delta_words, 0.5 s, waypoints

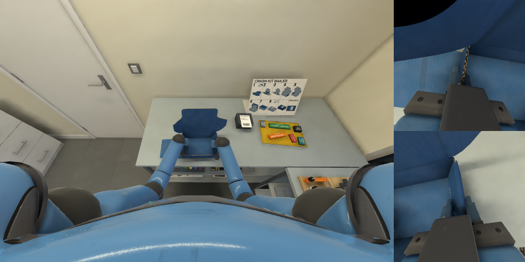R 137 864 429, -4 90 43, 100 3 2, 31. L -106 888 451, 0 92 38, 100 0 1, 6. Base. Head 0 58. Camera 907, 0 85 53, 100 0 0

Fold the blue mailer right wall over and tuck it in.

R right 7 down 12 away 1 tipnear 1 tipright 2 close 6 L left 1 down 11 away 1 tipnear 1 close 6 B500500500
